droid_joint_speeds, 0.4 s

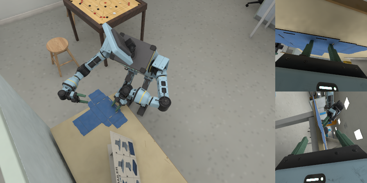R joints 89 30 -38 50 138 -103 2, 582 -202 853, -31 95 0, 0 0 100, 95. L joints 120 36 -83 125 -127 78 -114, 532 66 868, 59 -26 -77, 41 91 0, 50. Torso joints 281. Base. Camera 1119 544 2251, -50 -23 -83, -48 88 4

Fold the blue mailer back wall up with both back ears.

[0.04, -0.10, -0.01, -0.06, -0.05, 0.05, -0.01, 0.35, 0.00, 0.00, 0.00, 0.00, 0.00, 0.00, 0.00, 0.55, 0.000, 0.000, 0.000, 0.000]
